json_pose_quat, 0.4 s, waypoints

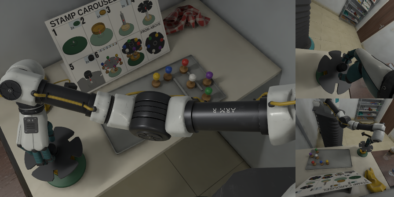R 574 -265 165, 0 0 -100, -1 100 0, 41, tips 15 19 124, 24 75 125, 7 75 125, -10 41 66, -22 39 59. Base. Camera 322 15 885, -3 -52 -85, -100 3 2
{"arm": {"position": [0.574, -0.265, 0.165], "rotation": [0.001, 0.006, -1.000, 0.000], "gripper": 0.041, "thumb": [0.015, 0.019, 0.124], "index": [0.024, 0.075, 0.125], "middle": [0.007, 0.075, 0.125], "ring": [-0.010, 0.041, 0.066], "little": [-0.022, 0.039, 0.059]}, "base": [0.000, 0.000, 0.000]}

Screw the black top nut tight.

{"arm": {"position": [0.573, -0.265, 0.166], "rotation": [0.001, 0.003, -1.000, 0.001], "gripper": 0.024, "thumb": [0.015, 0.029, 0.124], "index": [0.024, 0.065, 0.125], "middle": [0.007, 0.065, 0.125], "little": [-0.021, 0.039, 0.059]}}
